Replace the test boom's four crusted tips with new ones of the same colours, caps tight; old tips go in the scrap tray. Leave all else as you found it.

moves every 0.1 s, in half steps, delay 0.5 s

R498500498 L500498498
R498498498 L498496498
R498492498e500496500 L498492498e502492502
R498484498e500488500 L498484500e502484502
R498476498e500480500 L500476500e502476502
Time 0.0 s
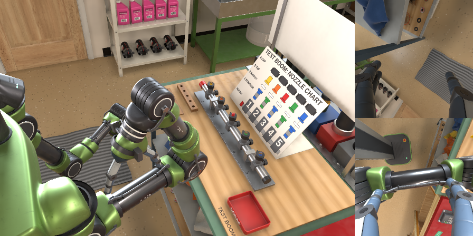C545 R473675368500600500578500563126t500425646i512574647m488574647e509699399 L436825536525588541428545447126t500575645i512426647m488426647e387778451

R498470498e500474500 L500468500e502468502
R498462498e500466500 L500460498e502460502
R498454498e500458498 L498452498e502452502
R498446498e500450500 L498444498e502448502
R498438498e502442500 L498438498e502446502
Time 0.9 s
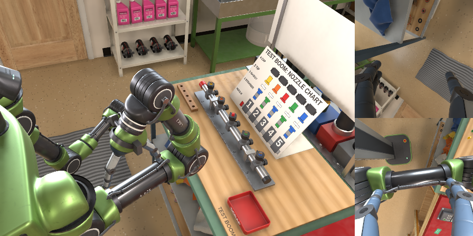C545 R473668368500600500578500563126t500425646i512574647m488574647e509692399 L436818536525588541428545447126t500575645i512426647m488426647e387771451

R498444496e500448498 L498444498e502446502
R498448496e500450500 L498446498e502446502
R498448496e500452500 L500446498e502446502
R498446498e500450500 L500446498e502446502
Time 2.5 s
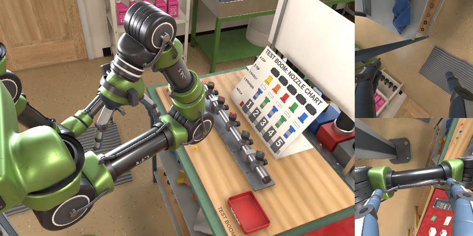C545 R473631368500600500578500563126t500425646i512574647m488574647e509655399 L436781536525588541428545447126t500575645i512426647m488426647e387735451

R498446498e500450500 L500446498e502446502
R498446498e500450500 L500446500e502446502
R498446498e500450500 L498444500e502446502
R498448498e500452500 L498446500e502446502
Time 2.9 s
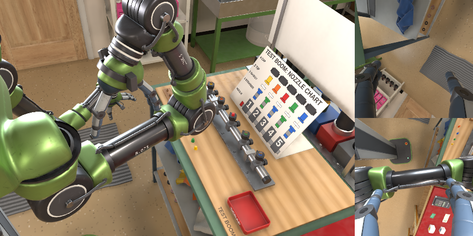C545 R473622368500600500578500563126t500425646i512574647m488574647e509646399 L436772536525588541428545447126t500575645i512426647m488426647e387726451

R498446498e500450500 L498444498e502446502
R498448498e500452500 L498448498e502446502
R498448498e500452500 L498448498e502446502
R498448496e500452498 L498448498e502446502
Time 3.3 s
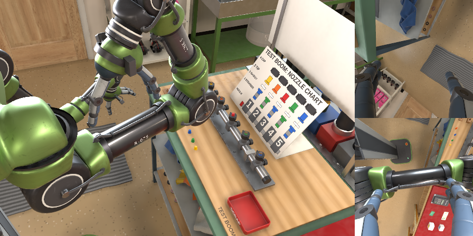C545 R473613368500600500578500563126t500425646i512574647m488574647e509637399 L437763536525588541428545447126t500575645i512426647m488426647e387718451

R498446496e500450498 L500444498e502446502
R498446496e500450498 L500446498e502446502
R498446498e500450500 L500446498e502446502
R498448498e500452500 L498446498e502446502
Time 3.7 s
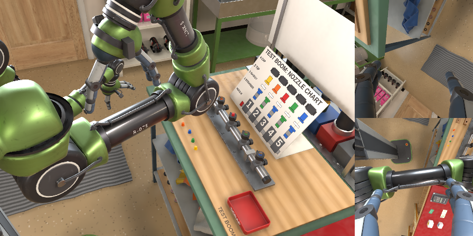C545 R473604368500600500578500563126t500425646i512574647m488574647e509628399 L436754536525588541428545447126t500575645i512426647m488426647e387709451

R498448498e500452500 L498446498e502446502
R498446498e500450500 L498444498e502446502
R498448496e500452500 L498446498e502446502
R498448496e500452500 L498448498e502446502
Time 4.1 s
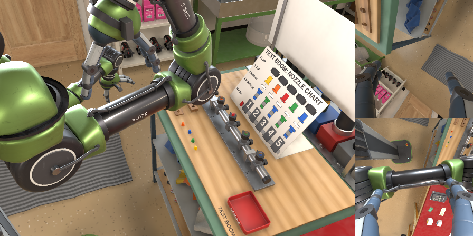C545 R473595368500600500578500563126t500425646i512574647m488574647e509619399 L436745536525588541428545447126t500575645i512426647m488426647e387700451

R498454496e500458498 L498452498e502446502
R498460498e498464498 L500458498e502448502
R498468498e498472500 L500466498e502458502
R498476498 L500476498e502470502
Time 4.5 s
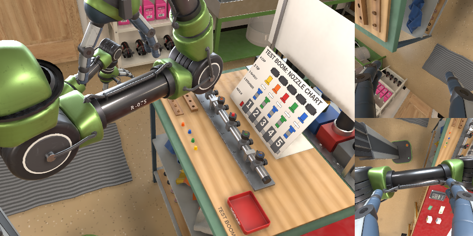C545 R473586368500600500578500563126t500425646i512574647m488574647e509610399 L436737536525588541428545447126t500575645i512426647m488426647e387691451

R498484498 L498484498e502484502
hold
hold
hold
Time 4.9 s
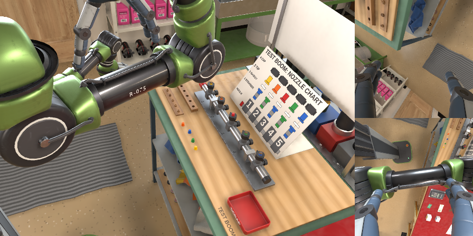C545 R473578368500600500578500563126t500425646i512574647m488574647e509602399 L436729536525588541428545447126t500575645i512426647m488426647e387682451

R506510497492498503500 L501496494502504500500
R514526495481496508500 L503494490502508502500
R527546494467492515500 L507492485504514502500
R537564491454490520500 L512492479504520504500
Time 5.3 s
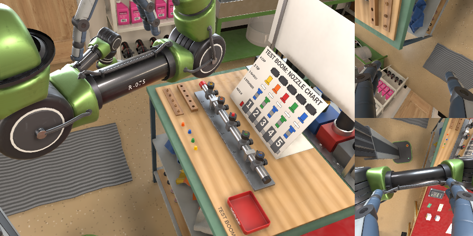C545 R473575368500600500578500563126t500425646i512574647m488574647e509599399 L436726536525588541428545447126t500575645i512426647m488426647e387678451

R543580488442486523500 L516492473506526505500
R546592484434480524500 L519490470506532505500
R542596480429476526500 L521488466508534505500
R538596475427474526500 L521488464507536507500
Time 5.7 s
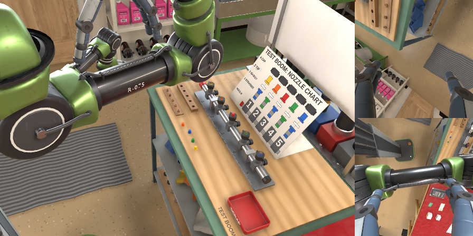C545 R474578368497600494577506564126t500425646i512574647m488574647e508603399 L437725535525588541426545449126t500575645i512426647m488426647e387678450

R537594471427472526500 L523486462507538507500
R537590467425470526500 L526488460505540508500
R539586467426466524500 L530488458505542508500
R541580465426462524500 L534488457505542508500
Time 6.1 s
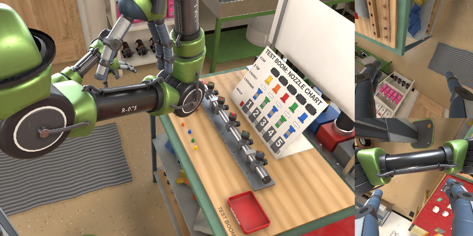C545 R482591366486591460568538562126t500425646i512574647m488574647e500629397 L440724531529587539418544463126t500575645i512426647m488426647e386679448

R543576468428458524500 L534488455505544508500
R545570470428454524500 L534490453503546508500
R550564476430450524500 L534488451503548508500
R554562483432446522500 L536488451503550508500
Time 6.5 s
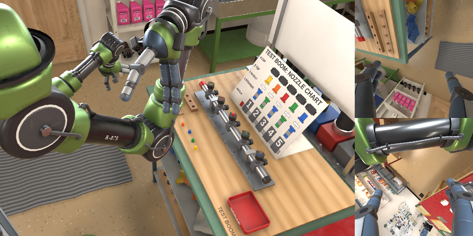C545 R488606360483562424550572548126t500425646i512574647m488574647e483658385 L444722525534587535410541484126t500575645i512426647m488426647e385681443

R559560493436444522500 L537488449503550508500
R564560504440442525500 L537490449503550508500
R567560514446440525500 L537492447503550510500
R568562524449438528500 L537490447503550510500
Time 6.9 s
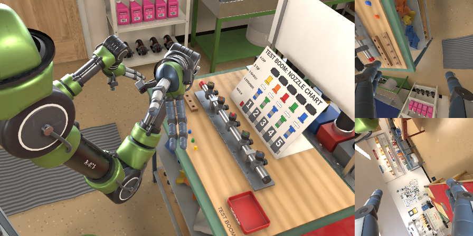C545 R496618355499522402530593521126t500425646i512574647m488574647e462677366 L450721517538588528407537509126t500575645i512426647m488426647e385681440

R567566536455436528500 L537490449503550510500
R566570544459436531500 L537490449503550508500
R562576554465436531500 L535492449503550508500
R559580559467438533500 L532492451503548508500
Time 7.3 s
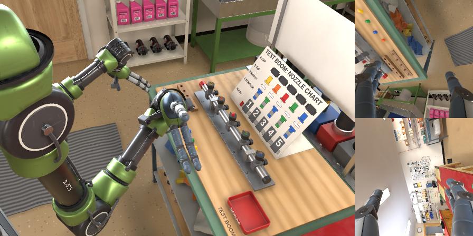C545 R507627354530487406514599491126t500425646i512574647m488574647e444684345 L457719509540590518412532536126t500575645i512426647m488426647e385682438

R552584567471440536500 L532492451503548508500
R548588570475442536500 L532492453503546508500
R542592576479444538500 L532492453503546508500
R537594578480444540500 L532492453503546510500
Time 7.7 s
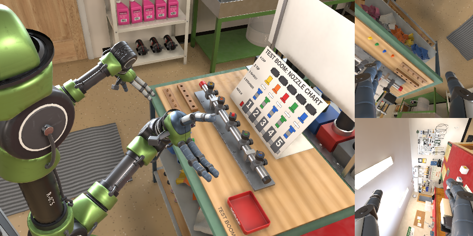C545 R520638361564472429506595468126t500425646i512574647m488574647e432684330 L463718500538592509425526561126t500575645i512426647m488426647e386682436

R529596581482446543500 L532492453503546510500
R523598580482448543500 L530492452503546508500
R517600582484450545500 L530492452503546508500
R513600581486450547500 L530492452503546508500
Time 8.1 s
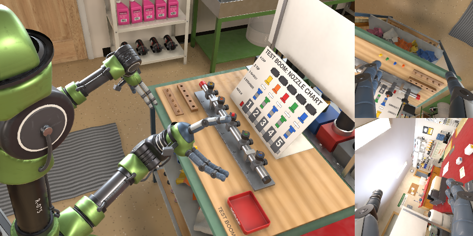C545 R530653373589478460501589454126t500425646i512574647m488574647e425682322 L469717492534594500444520580126t500575645i512426647m488426647e387682435

R507602579486452551500 L532490453503548508500
R503602577485454553500 L532490451505548508500
R498600572483458555500 L535490449505550508500
R494598570483458557500 L537490447505552508500
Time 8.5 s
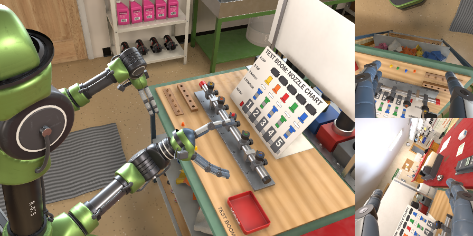C545 R535671387600499491496583444126t500425646i512574647m488574647e421681319 L474716484528596494466516593126t500575645i512426647m488426647e389681434

R491596561480462563500 L539490443507554509500
R488594551478464566500 L541488441507556507500
R489588531472470572500 L544486438509560507500
R489578513467476577500 L548484434509564507500
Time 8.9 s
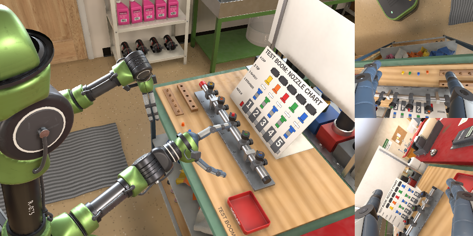C545 R537689401594528516489575435126t500425646i512574647m488574647e420681320 L480714475520597489492512599126t500575645i512426647m488426647e392681433

R493556489463482579500 L550484430511566507500
R497534466459492579500 L552484428511566507500
R503504440457500575500 L552482428512564505500
R507480422454508570500 L550482430512560503500
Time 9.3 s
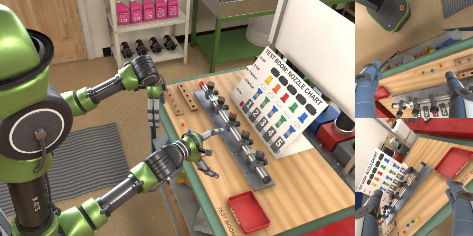C545 R535707412573562529480561423126t500425646i512574647m488574647e424682325 L487713466511599489523509597126t500575645i512426647m488426647e396680432

R507458414456514562500 L546482438510552501500
R507446416461516553500 L539484447508544501500
R504446430468516539500 L528486458506534501500
R503454446475514528500 L519490470504524500500
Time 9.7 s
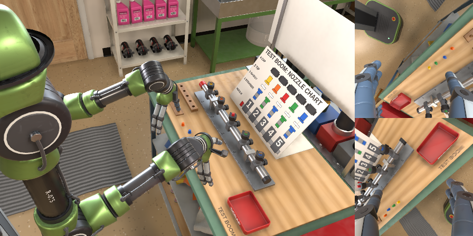C545 R534717410536592519467531411126t500425646i512574647m488574647e435684335 L495710455503600493558505581126t500575645i512426647m488426647e401678430

R499470468 L508494481
L503496492500506498500
hold
hold
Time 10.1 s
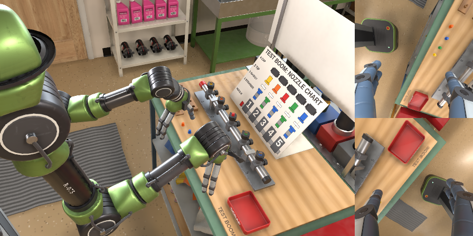C545 R535712396502600495455496411126t500425646i512574647m488574647e451683345 L504708445500600498580501561126t500575645i512426647m488426647e406676427

hold
hold
hold
R496498502 L496498502
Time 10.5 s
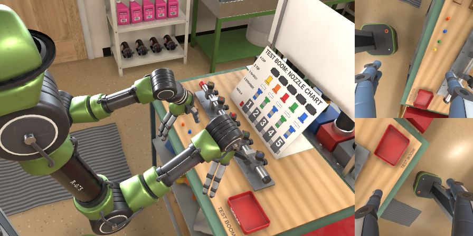C545 R535707390492599487452485414126t500425646i512574647m488574647e458682347 L506707441499600500584501554126t500575645i512426647m488426647e408676426

L494498501
hold
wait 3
B502499499
B509496496
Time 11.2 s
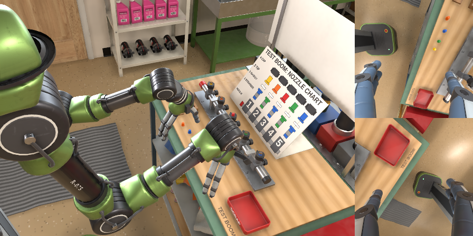C545 R535707390492599486452484414126t500425646i512574647m488574647e458681348 L506707441500600500584500554126t500575645i512426647m488426647e408676426

B519492491
B529489486
B537485482
B544482478
B550479476
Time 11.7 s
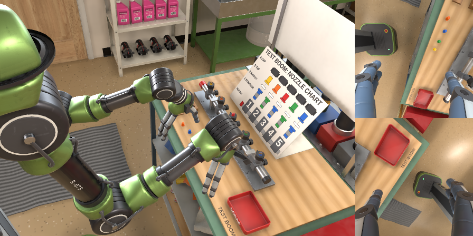C545 R535707390493599486452484414126t500425646i512574647m488574647e458681348 L505707441500600500584500554126t500575645i512426647m488426647e408676426

L500498498 B553478475
B553477474
B551478474
B548480476
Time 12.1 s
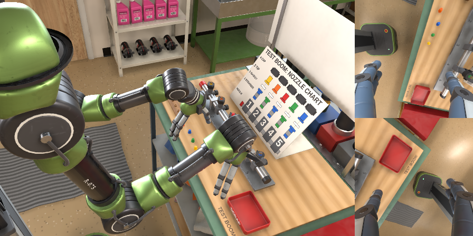C545 R546707388492599487448485416126t500425646i512574647m488574647e469681348 L518707440500600500586500550126t500575645i512426647m488426647e421676429

B543482479
B536485482
B528489486
B518493491
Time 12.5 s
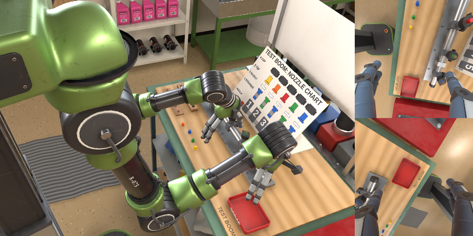C545 R571707383491599487443484420126t500425646i512574647m488574647e490681349 L547707437500600499590501544126t500575645i512426647m488426647e448676433

B508497496
hold
hold
hold
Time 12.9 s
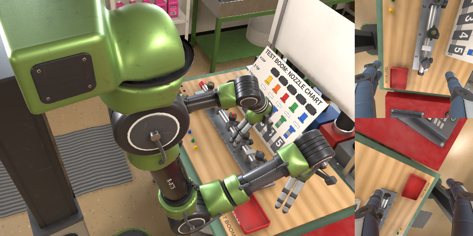C545 R591707376490599488438484424126t500425646i512574647m488574647e507682347 L571707432500600500592501538126t500575645i512426647m488426647e471676434

hold
hold
hold
hold
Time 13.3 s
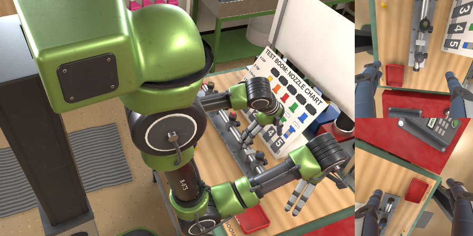C545 R595707375490599488436484425126t500425646i512574647m488574647e511682347 L576707430500600500593501537126t500575645i512426647m488426647e477676434

R494496499500500500500
hold
hold
hold
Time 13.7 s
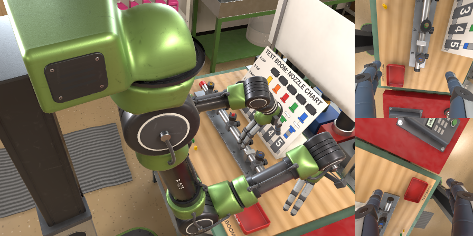C545 R595707375490599488436484425126t500425646i512574647m488574647e512681347 L576707431500600500593500537126t500575645i512426647m488426647e477676434

hold
Rt500507500i500493500m500493500 L504518502t500492500i500508500m500508500
Rt500512500i500488500m500488500 L510540505500502500500t500488500i500512500m500512500
Rt500511500i500489500m500489500 L517566510500504500500t500489500i500511500m500511500
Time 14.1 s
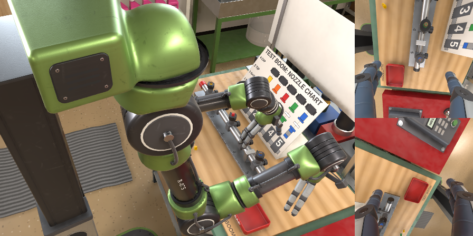C545 R595707375490599488436484425126t500425646i512574647m488574647e512681347 L576707430500600500593500537126t500575645i512426647m488426647e477676434

Rt500511499i500490499m500490499 L523582512t500489500i500511500m500511500
Rt500511500i500489500m500489500 L523578512500504498500t500489500i500511500m500511500
Rt500511500i500489500m500489500 L517562510t500489500i500511500m500511500
Rt500512500i500488500m500488500 L510536505t500489500i500511500m500511500
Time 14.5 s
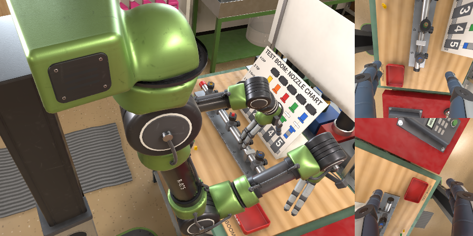C545 R595707375490599488436484425126t500427646i512572647m488572647e512681347 L576707431500600500593500537126t500573646i512428647m488428647e477676434

Rt500511500i500489500m500489500 Lt500489500i500511500m500511500
Rt500511500i500489500m500489500 Lt500489500i500511500m500511500
Rt500512500i500488500m500488500 Lt500489500i500511500m500511500
Rt500512500i500488500m500488500 Lt500489500i500511500m500511500
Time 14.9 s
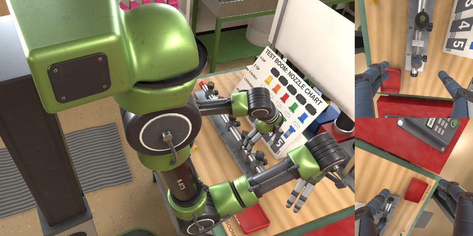C545 R595707375490599488436484425098t500442646i512557647m488557647e512681347 L580720432499600500594501535097t500558646i512444647m488444647e478675435

Rt500512500i500488500m500488500 Lt500497499i500502499m500502499
Rt500512500i500488500m500488500 Lt500497500i500503500m500503500
Rt500511500i500488500m500488500 Lt500497500i500502500m500502500
Rt500504499i500497499m500497499 Lt500493499i500505499m500505499
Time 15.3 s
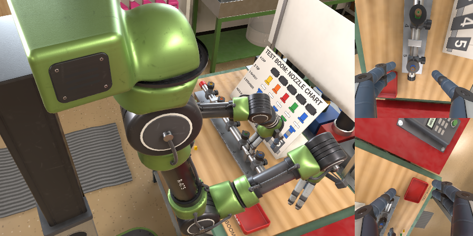C545 R595707375490599488436484425070t500456646i512543647m488543647e512681347 L582725433500600500594500534070t500544646i512457647m488457647e479675435

Rt500504500i500497500m500497500 Lt500498500i500501500m500501500
Rt500503499i500498499m500498499 L496504502t500494499i500505500m500505500
Rt500501500i500499500m500499500 L496520502t500496500
Rt500501500i500499500m500499500 L498534502t500495500i500505500m500505500
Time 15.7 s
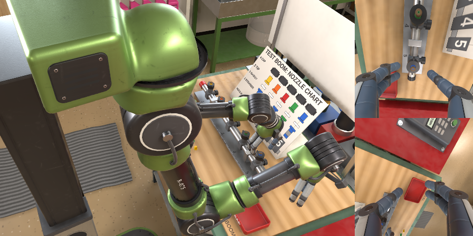C545 R595707375490599488436484425041t500470646i512529647m488529647e512681347 L582725433500600500594500534055t500536645i512464646m488464646e479675435

Rt500504499i500497500m500497500 L498538500t500496500i500505500m500505500
Rt500499500i500501500m500501500 L498532500t500496500i500505500m500505500
Rt500503500i500498500m500498500 L498524500t500496500i500505500m500505500
Rt500499500i500499500m500499500 L496516500t500496500i500505500m500505500
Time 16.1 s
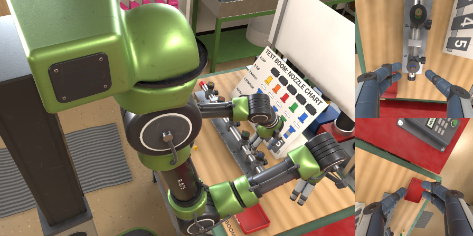C545 R595707375490599488436484425029t500477645i512523646m488523646e512681347 L582725433500600500594500534046t500531645i512468646m488468646e479675435

Rt500499500 Lt500496500i500505500m500505500
Lt500496500i500505500m500505500
L498500502t500494498i500504499m500505499
Lt500484494i500511496m500511496
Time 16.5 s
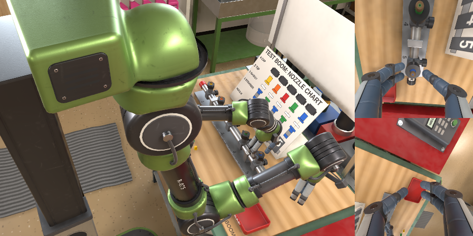C545 R595707375490599488436484425025t500480645i512521646m488521646e512681347 L582730433500600500594500534034t500525645i512474646m488474646e479675435

Lt500475489i500518493m500518493
Lt500476489i500519493m500519493
Lt500476489i500519493m500520493
hold
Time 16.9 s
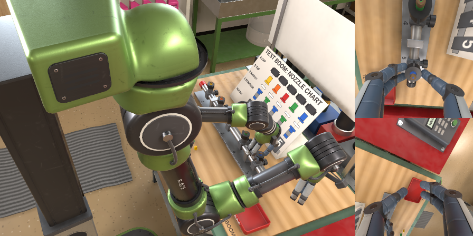C545 R595707375490599488436484425025t500478645i512520646m488520646e512681347 L581732433500600500594500534027t500522645i512479647m488479647e478675435

hold
L496498500500484500500
L496498502500462500500
L496498502500430500500
L496498502502402500500
L496498502502380500500
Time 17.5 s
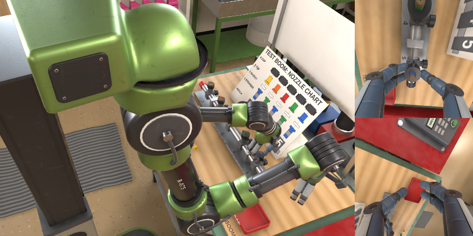C545 R595707375490599488436484425025t500478645i512520646m488520646e512681347 L582733433500600500594500534023t500520644i512480646m488479646e479675435

L496498500502368500500
L496498500502362500500
L496498500502360500500
L496498500502366500500
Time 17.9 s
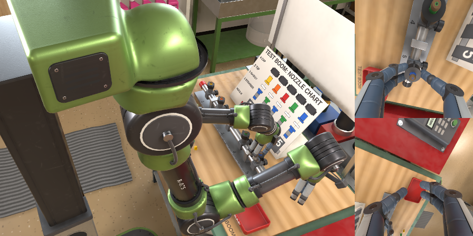C545 R595707375490599488436484425025t500478645i512520646m488520646e512681347 L581733433500600499583501557023t500520644i512480646m488479646e480674434

L496496500502376500500
L496494500502400502500
L496492502500426502500
L498490502500456502500
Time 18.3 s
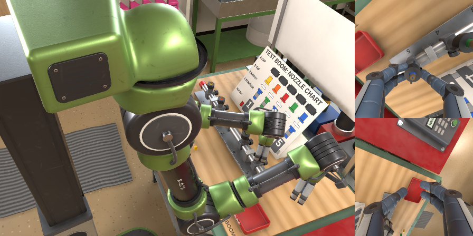C545 R595707375490599488436484425025t500478645i512520646m488520646e512681347 L581732433500600499521501598023t500520644i512480646m488479646e491668430

L498490502
hold
hold
hold
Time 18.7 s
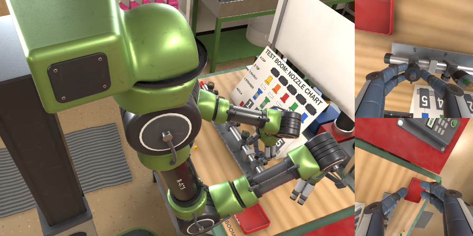C545 R595707375490599488436484425025t500478645i512520646m488520646e512681347 L581732433500600500455500589023t500520644i512480646m488480646e504657429

hold
L498474500498510500500
L498452502500520500500
L493432507500530498500
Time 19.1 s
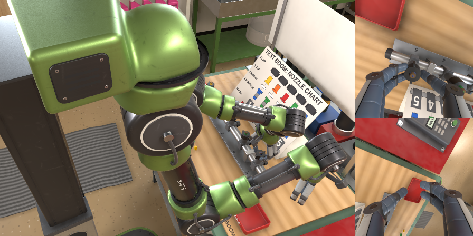C545 R595707374490599488436484425025t500478645i512520646m488520646e512681347 L581731433500600500443500582023t500520644i512480646m488479646e508653429

L486432519500536500500
L478450540500540500500i500519493m500521492
R496498504 L471472560500544500500
R492502521500496500500 L465490573500546500500
R486506543500490500500 L465496577500548500500
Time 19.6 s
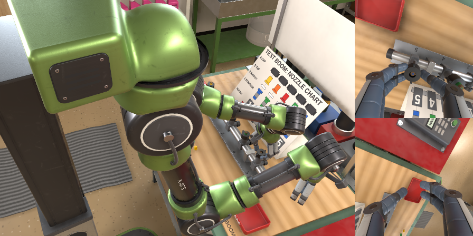C545 R595707375490599488436484425025t500478645i512520646m488520646e512681347 L581728433500600500447500585023t500520644i512480646m488479646e506655430

R479512574500482500500 L465498579500548500500
R473518598500478500500 L465498579502548500500
R468522616500474500500 L465498579502546500500
R465524623500472500500 L465498577502546498500
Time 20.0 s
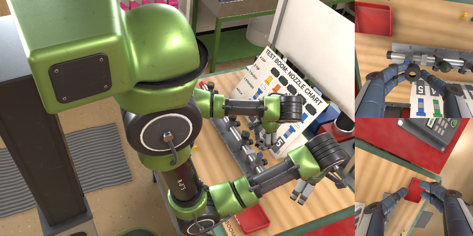C545 R595707375490599488436484425025t500478645i512520646m488520646e512681347 L579719438500600500467500594023t500520644i512480646m488479646e498662432

R463522625502470498500 L465498577500546498500
R463522625502470500500 L463498577500548498500
R465522627502470500500 L465498577500548500500
R465524625502470500500 L465498577502548500500
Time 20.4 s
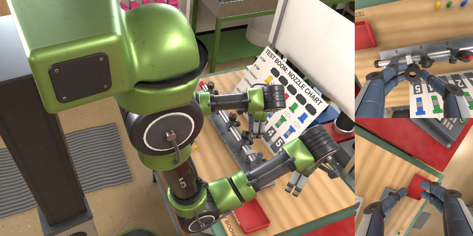C545 R593709385491599487443484420025t500478645i512520646m488520646e512681349 L573719451499600499494501600023t500520644i512480646m488479646e488670437

R467528620502472500500 L467498573502544500500t500478491
R468530610502474500500 L470498568500540498500
R477534584502480498500 L478498546500528498500
R483536555502488498500
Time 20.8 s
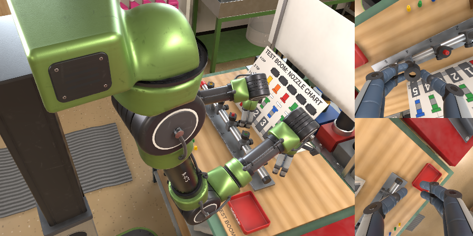C545 R587713406493599485457484411025t500478645i512520646m488520646e513680355 L568718464500600500522501598023t500520644i512480646m488479646e479675441

R492526525
R495514508502498500500
hold
hold
